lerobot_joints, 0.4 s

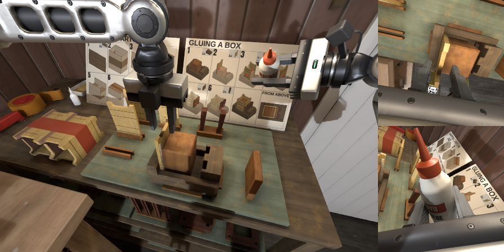R joints 47 24 -19 100 84 -69 107, 530 -54 265, 36 89 -27, 73 -8 68, 39. L joints 114 43 -101 115 108 -88 70, 378 147 179, 0 0 -100, 0 -100 0, 35. Torso joints 429. Base. Head 14 42. Camera 121 20 429, 72 18 -67, 24 -97 0
{"right_j1.pos": 47.3, "right_j2.pos": 24.4, "right_j3.pos": -19.4, "right_j4.pos": 100.2, "right_j5.pos": 83.5, "right_j6.pos": -69.1, "right_j7.pos": 107.4, "right_grip.pos": 35, "left_j1.pos": 113.7, "left_j2.pos": 43.1, "left_j3.pos": -100.8, "left_j4.pos": 115.3, "left_j5.pos": 107.8, "left_j6.pos": -87.9, "left_j7.pos": 70.5, "left_grip.pos": 32, "t1.pos": 429.1, "forward.pos": 0.0, "left.pos": 0.0, "turn_left.pos": 0.0, "pan.pos": 14.0, "tilt.pos": 41.9}

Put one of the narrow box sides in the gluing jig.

{"right_j1.pos": 47.4, "right_j2.pos": 24.4, "right_j3.pos": -19.4, "right_j4.pos": 100.2, "right_j5.pos": 83.5, "right_j6.pos": -69.1, "right_j7.pos": 107.4, "right_grip.pos": 34, "left_j1.pos": 118.0, "left_j2.pos": 42.0, "left_j3.pos": -100.4, "left_j4.pos": 109.7, "left_j5.pos": 112.1, "left_j6.pos": -91.4, "left_j7.pos": 77.8, "left_grip.pos": 32, "t1.pos": 429.1, "forward.pos": -0.1, "left.pos": 0.0, "turn_left.pos": 0.0, "pan.pos": 14.0, "tilt.pos": 41.9}
